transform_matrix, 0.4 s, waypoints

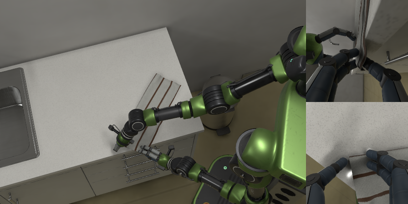R 640 213 23, 33 -8 -94, 0 -100 9, 34, tips 0 -26 145, 12 25 147, -12 25 147. L 525 201 5, 100 0 -3, -3 0 -100, 0, tips 0 9 146, 12 -5 148, -12 -2 147. Camera 148 768 1951, 21 -38 -90, -88 -48 -1
right matrix: 0.945 0.000 0.326 0.640 0.029 -0.996 -0.084 0.213 0.325 0.089 -0.942 0.023; gripper: 0.034; thumb: 0.000 -0.026 0.145; index: 0.012 0.025 0.147; middle: -0.012 0.025 0.147
left matrix: 0.004 -0.034 0.999 0.525 -1.000 0.000 0.004 0.201 0.000 -0.999 -0.034 0.005; gripper: 0.000; thumb: 0.000 0.009 0.146; index: 0.012 -0.005 0.148; middle: -0.012 -0.002 0.147

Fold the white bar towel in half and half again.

right matrix: 0.945 0.000 0.326 0.640 0.029 -0.996 -0.085 0.213 0.325 0.089 -0.942 0.018; gripper: 0.026; thumb: 0.000 -0.022 0.145; index: 0.012 0.020 0.147; middle: -0.012 0.020 0.147
left matrix: 0.005 -0.038 0.999 0.525 -1.000 0.003 0.005 0.201 -0.003 -0.999 -0.038 0.004; thumb: 0.000 -0.013 0.134; index: 0.012 0.017 0.138; middle: -0.012 0.016 0.137
